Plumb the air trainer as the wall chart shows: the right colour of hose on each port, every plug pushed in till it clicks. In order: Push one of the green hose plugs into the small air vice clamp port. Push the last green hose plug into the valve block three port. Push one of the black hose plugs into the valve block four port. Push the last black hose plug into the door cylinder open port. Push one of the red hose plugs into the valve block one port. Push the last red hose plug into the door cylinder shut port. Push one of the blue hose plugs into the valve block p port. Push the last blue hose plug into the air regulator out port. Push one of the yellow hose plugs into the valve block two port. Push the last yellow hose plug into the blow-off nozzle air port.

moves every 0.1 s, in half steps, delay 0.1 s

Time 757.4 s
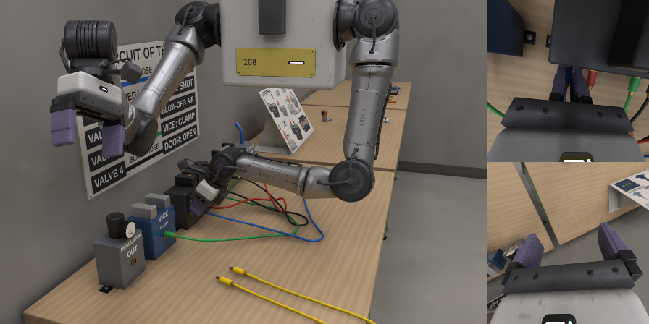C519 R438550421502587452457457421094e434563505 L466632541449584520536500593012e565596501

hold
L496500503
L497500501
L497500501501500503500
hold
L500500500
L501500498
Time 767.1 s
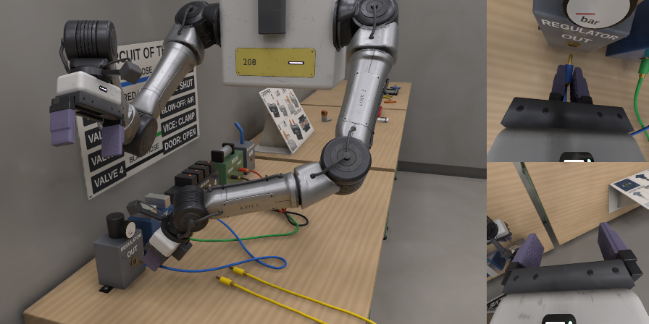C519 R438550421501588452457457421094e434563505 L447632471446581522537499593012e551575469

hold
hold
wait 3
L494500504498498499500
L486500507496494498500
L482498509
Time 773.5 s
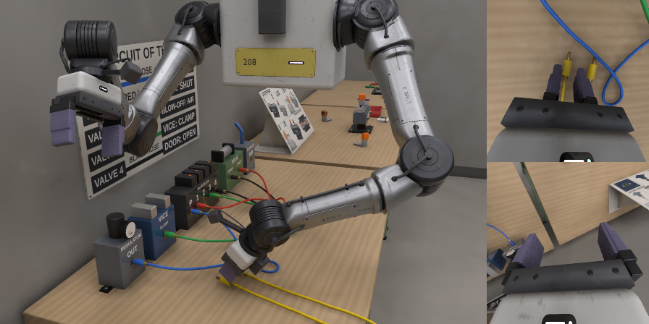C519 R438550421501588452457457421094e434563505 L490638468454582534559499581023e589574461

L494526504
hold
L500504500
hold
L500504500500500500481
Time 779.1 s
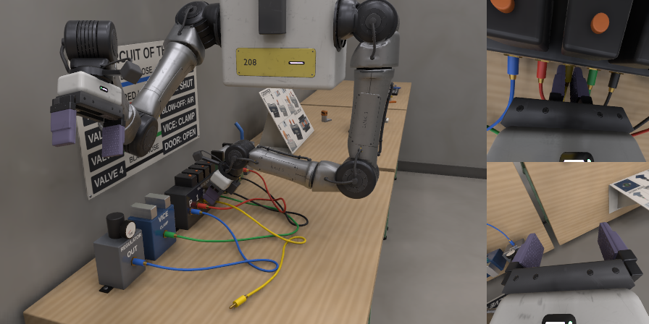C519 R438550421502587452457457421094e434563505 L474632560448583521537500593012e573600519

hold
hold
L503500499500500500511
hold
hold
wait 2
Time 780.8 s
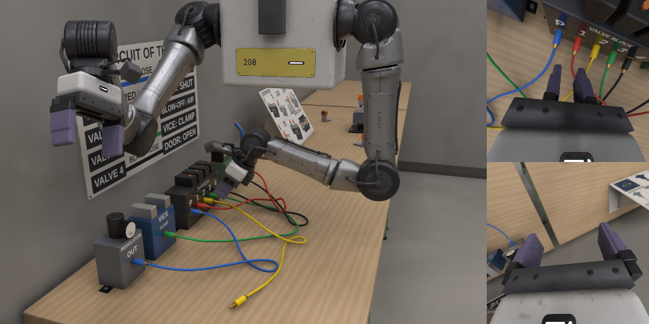C519 R438550421502587452457457421094e434563505 L484620541445583510518500598023e585599513

L520500401499462502500e535492483
L518502405499464502500
L518500407499464502500
L519500409500462500500
L520500410500462500500
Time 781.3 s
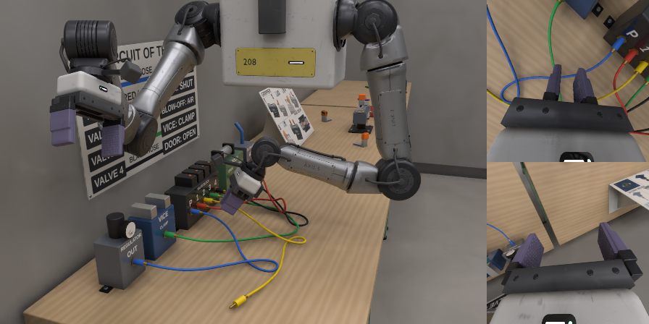C519 R438550421502587452457457421094e434563505 L488620515443582491485500599023e594598509

L519500407499462502500
L522500406497462501500
L520500406497462501500
L522500402500464500500e501498483
L524502398500464500500e501496478
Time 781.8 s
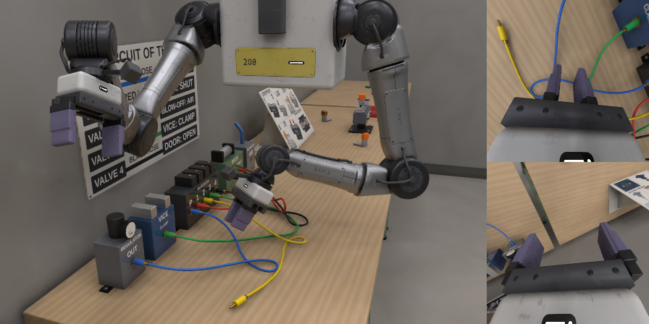C519 R438550421502587452457457421094e434563505 L493620490449581472452500588023e597597508

L526508393497464501500e499496479
L525514399497468501500
L525520410500474500500
L521518428500482500500
L515514450
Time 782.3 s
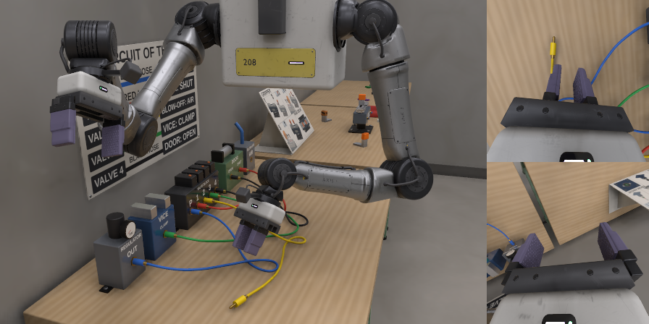C519 R438550421502587452457457421094e434563505 L499623464459581458428500570023e597596503

L508510473
L505504489
hold
hold
hold
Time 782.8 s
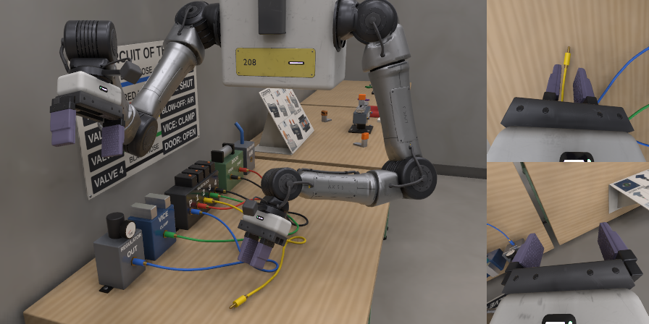C519 R438550421502587452457457421094e434563505 L501625456460581456426500567023e598595500

hold
L494516495
L487534490
L482548483500502500500
L482554483
L485554484
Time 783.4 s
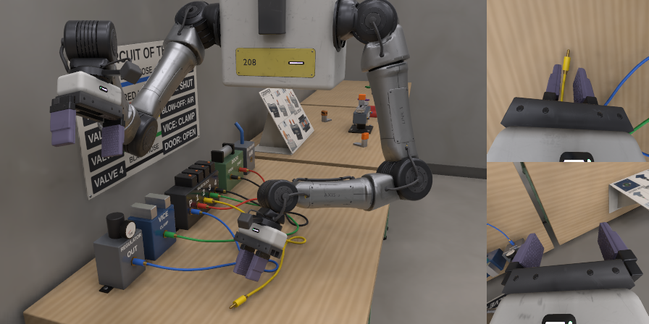C519 R438550421501588452457457421094e434563505 L499633454460581457426500568023e595596500

L488546488500500500495
L493536492
L496524494
L499512497
L500504500
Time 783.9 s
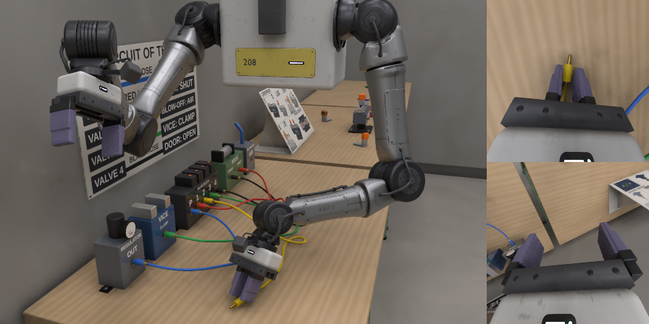C519 R438550421502588452457457421094e434563505 L496642451460581457427500568018e591596500

L500504500500500500481
hold
hold
hold
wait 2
L501480498e505496489
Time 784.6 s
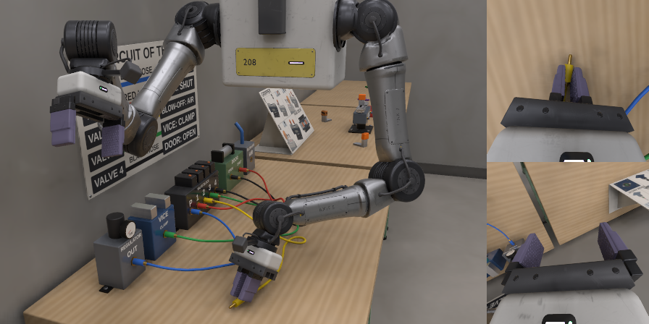C519 R438550421502587452457457421094e434563505 L496642452460581457427500568012e591596500

L502454501
L501424507
L503416521500502500500
L506432554500506500500
L512460587500510500500
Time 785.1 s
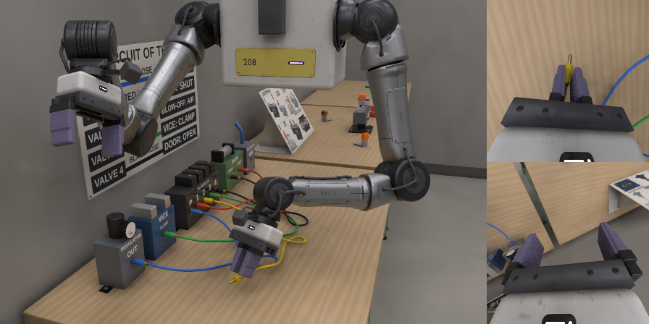C519 R438550421502587452457457421094e434563505 L497627455459581457427500569012e593595498

L512484610500514500500e535504543
L514496615500516500500
L514502611500518500500
L513502612500520500500
L512502614500522500500
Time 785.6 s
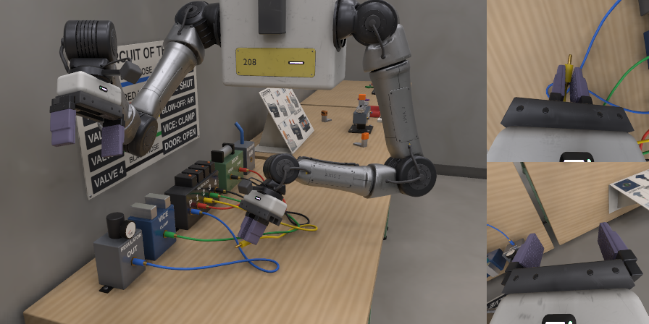C519 R438550421502588452457457421094e434563505 L501624483454580463437500578012e602596509

L515502613501522498500
L515502613503522499500e530494539
L514502615502524501500e529494536
L515502613500524500500e526494539
L515502613500524500500e523492540
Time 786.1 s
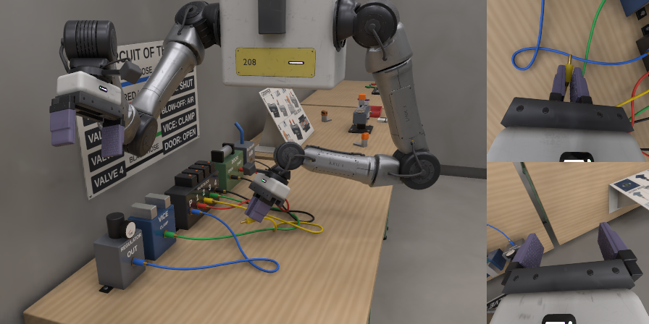C519 R438550421502587452457457421094e434563505 L505624513447581473455500589012e610595521

L512502614500524500500
L512502614500526500500
L514502615502526501500
L515502613502526501500e512492535
L515500613500526500500e509494533
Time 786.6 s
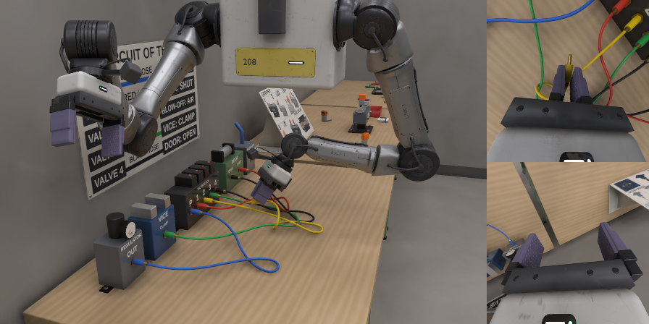C519 R438550421502588452457457421094e434563505 L509624543442580486477500597012e615593532

L515500613500526500500e505494536
L515500613500524500500e504492539
L516502616501524498500e502492538
L516502616503524499500
L515502613502524501500
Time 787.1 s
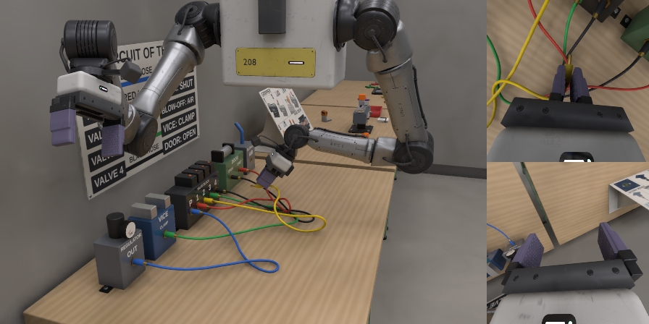C519 R438550421502588452457457421094e434563505 L514624573441581499499500600012e617591542

L515500613500524500500
L517500614500524500500e489494541
L517500614500522500500e486494540
L516500611500520500500
L515500613503520499500
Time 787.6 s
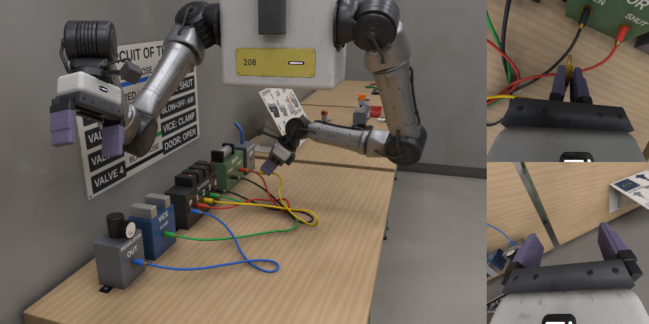C519 R438550421502588452457457421094e434563505 L518625603442580511520501598012e615589553

L515500613503518499500
L517500614500518500500e477486549
L518502612500516500500e474486550
L514502611500510500500e474480556
L511504609503506499500e469476561
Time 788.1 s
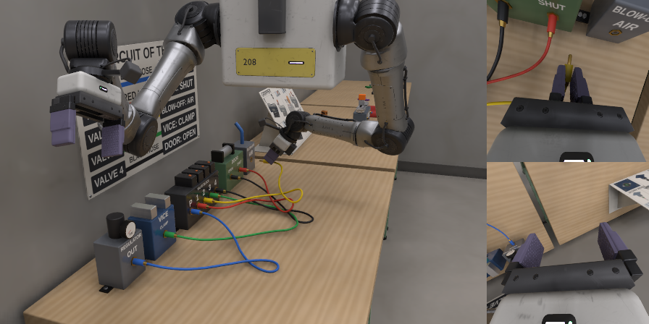C519 R438550421502588452457457421094e434563505 L523625632444580520535501594012e610585567

L497516596e456478556
L480530575e445484547
L472532546e448492531
L475526521e461500517
L487516505
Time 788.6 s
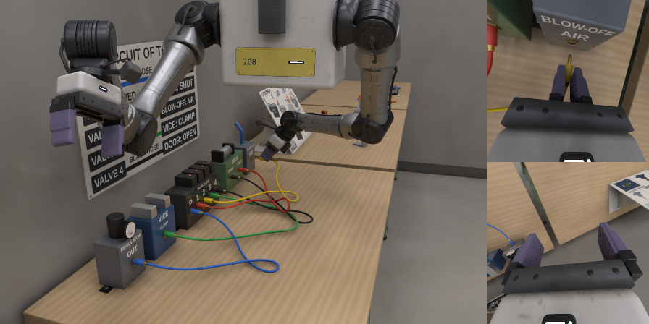C519 R438550421502588452457457421094e434563505 L520630653445580522537500593012e599581580

hold
L500502500
hold
L498500499
hold
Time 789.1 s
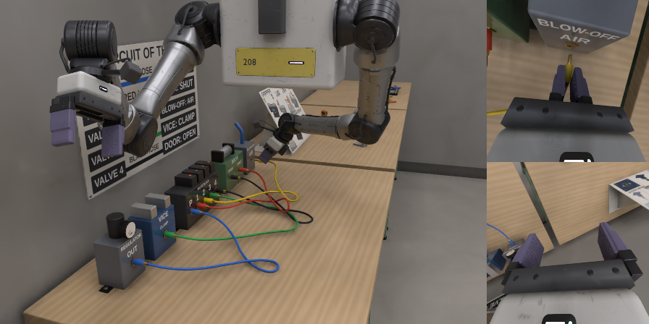C519 R438550421502587452457457421094e434563505 L519632653445580522537500593012e596581581

hold
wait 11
L494498504498500499500
L486498507
L481498508
L481500507
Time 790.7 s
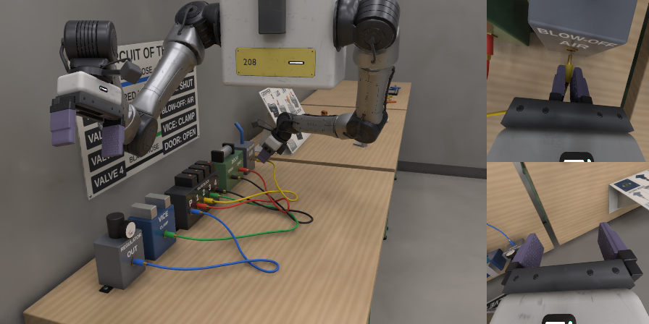C519 R438550421502588452457457421094e434563505 L517632653445581521537501593012e595580582

L481498507
L481498507
L479498508
L471496511501500503500
L466494511
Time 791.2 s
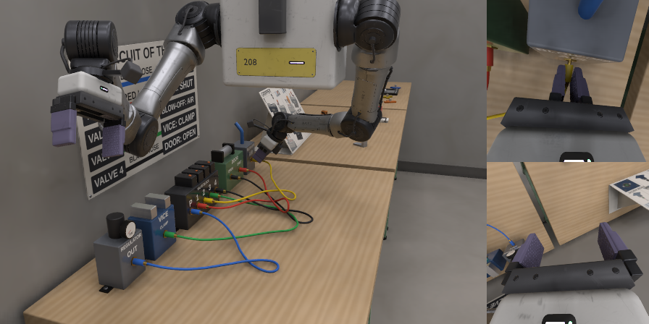C519 R438550421502587452457457421094e434563505 L513632655446581521537501593012e590579584

L462490511504500506500
L461490513
L466492511
L482496505502500505500
L492498503503500504500
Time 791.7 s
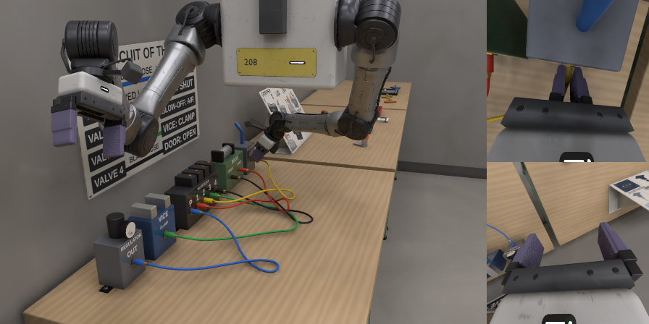C519 R439550421502587451457457421094e434563505 L511632656446582521537501593012e588579585

L499498502502500501500
L504500500
hold
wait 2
L504500500498500499511
hold
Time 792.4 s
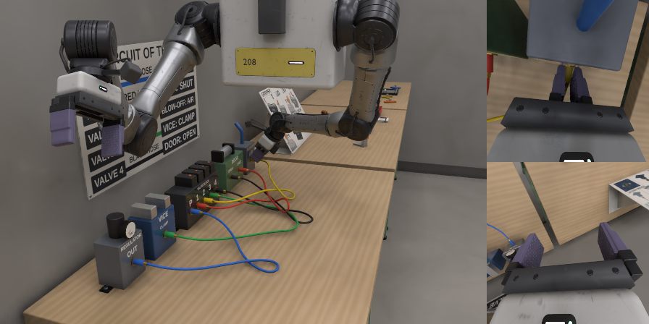C519 R438550421502587452457457421094e434563505 L511632656446581522537500593012e589579585

hold
hold
hold
hold
L505492498500500500516
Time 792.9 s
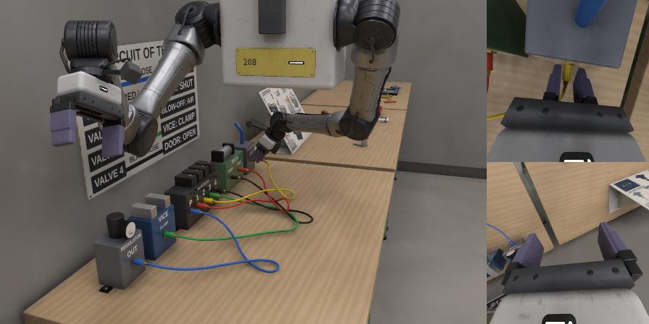C519 R438550421502587452457457421094e434563505 L512632656446581521537501593023e589579585

L516478494
L529462489
L540446486e552500489
L546434482e560496486
L552428478e565490489
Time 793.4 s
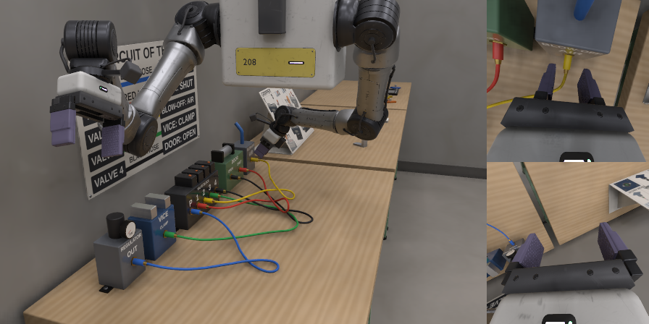C519 R438550421502588452457457421094e434563505 L517624653446581521537500593039e597579584

L554430479500498500500e565486489
L553434481e560486491
L545444484
L535458488
L521474492
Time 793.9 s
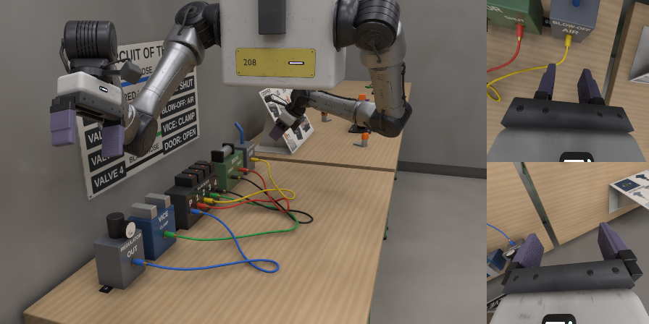C519 R438550421502588452457457421094e434563505 L531607648446581521537500593039e613576580

L508488497
hold
hold
hold
hold
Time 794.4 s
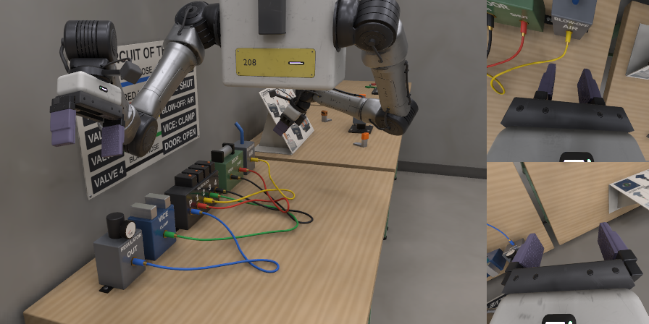C519 R438550421502587452457457421094e434563505 L533603647446581521537500593039e616574580

hold
hold
hold
hold
hold
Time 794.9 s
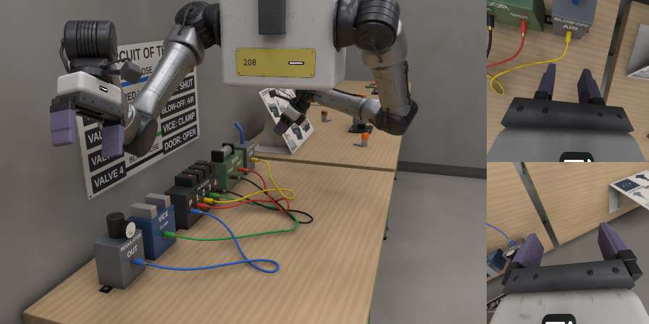C519 R438550421502587452457457421094e434563505 L533603647446581521537500593039e616574580

done
